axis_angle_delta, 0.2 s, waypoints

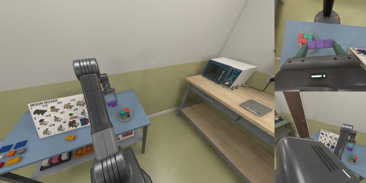R 546 -117 202, -55 -3 -83, -5 100 0, 82. Base. Camera -90 -41 777, 70 -37 -60, -47 -89 0

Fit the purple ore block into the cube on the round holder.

position: 0.2 -2.7 -2.2; rotation: 0.01 0.01 -1.00 7.1; gripper: 7.3
